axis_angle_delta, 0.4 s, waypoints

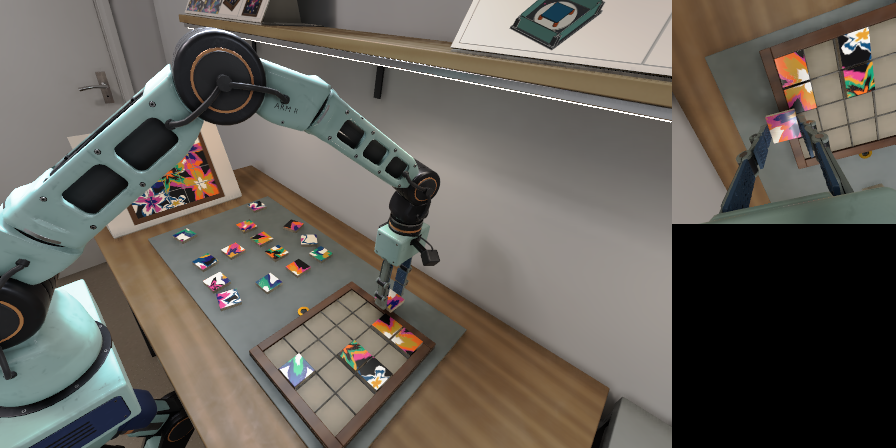R 587 -193 77, 0 0 -100, -100 2 0, 48. Base. Camera 127 -456 598, 59 58 -56, 73 -69 6

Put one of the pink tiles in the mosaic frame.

position: -3.8 6.8 -0.9; rotation: 0.14 0.17 0.98 2.1; gripper: 4.0
base: 0.0 0.0 0.0
